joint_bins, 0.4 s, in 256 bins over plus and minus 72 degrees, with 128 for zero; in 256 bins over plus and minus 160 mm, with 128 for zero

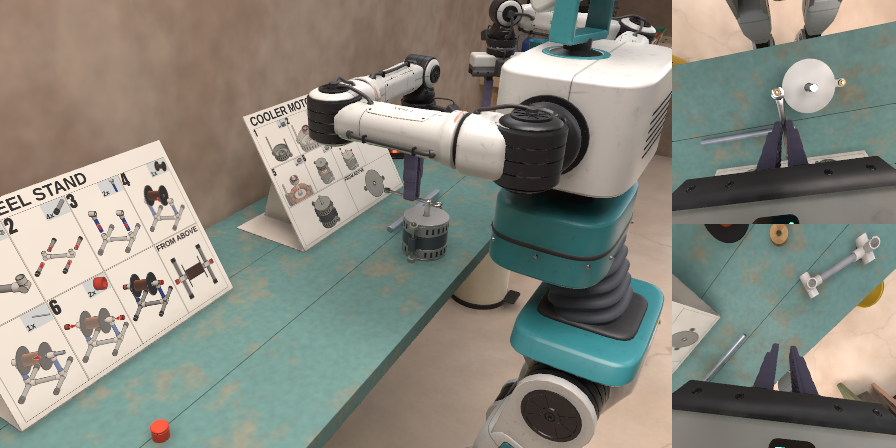R joints 137 85 -121 123 -78 101 92, 331 -380 178, 0 0 -100, -80 -60 0, 20. L joints 89 3 -88 95 89 -93 93, 370 -61 97, 0 0 -100, -1 100 0, 9. Torso joints 375. Base. Camera -172 991 618, 51 -73 -45, -82 -58 0

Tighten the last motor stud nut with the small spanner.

128 128 128 128 128 128 128 41 128 124 128 124 128 128 109 0 128 128 128 128
